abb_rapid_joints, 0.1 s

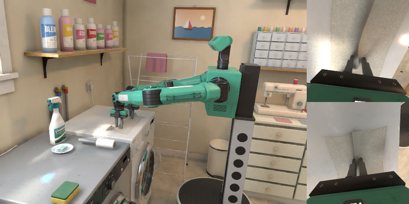R joints 73 7 -77 66 -110 93 150, 677 19 13, 0 -1 -100, -100 6 0, 9. L joints 87 34 -101 77 90 -77 -48, 693 227 13, 0 1 -100, -100 2 0, 25. Torso joints 616. Camera 148 1584 603, 22 -94 -27, -97 -24 4
T_ROB_R: MoveAbsJ [73.0,6.8,-77.0,65.7,-110.5,92.7,149.7], vmax, fine, tool0;
T_ROB_R: g_MoveTo 8.7;
T_ROB_L: MoveAbsJ [87.2,33.7,-101.0,76.6,90.2,-77.5,-48.2], vmax, fine, tool0;
T_ROB_L: g_MoveTo 25.0;
Set_torso [616.3];

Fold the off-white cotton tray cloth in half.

T_ROB_R: MoveAbsJ [72.9,6.6,-77.0,64.7,-110.3,92.6,149.1], vmax, fine, tool0;
T_ROB_R: g_MoveTo 4.3;
T_ROB_L: MoveAbsJ [86.9,33.4,-101.0,75.9,90.3,-77.3,-48.5], vmax, fine, tool0;
T_ROB_L: g_MoveTo 15.6;
